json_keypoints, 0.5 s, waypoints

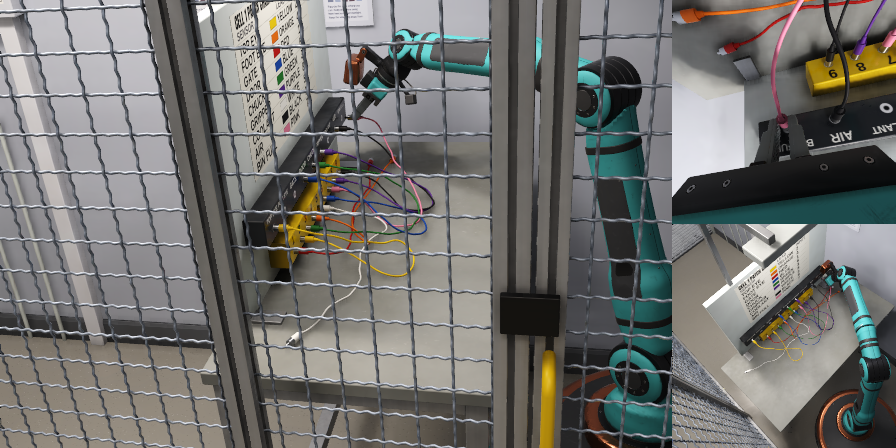R 883 -158 180, 62 24 -74, -36 93 0, 13. Camera -253 1452 901, 54 -70 -47, -82 -57 -9
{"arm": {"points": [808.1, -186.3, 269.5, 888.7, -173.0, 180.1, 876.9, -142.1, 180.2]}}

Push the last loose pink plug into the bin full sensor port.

{"arm": {"points": [826.4, -179.2, 268.0, 905.7, -159.8, 179.5, 898.7, -141.1, 179.6]}}
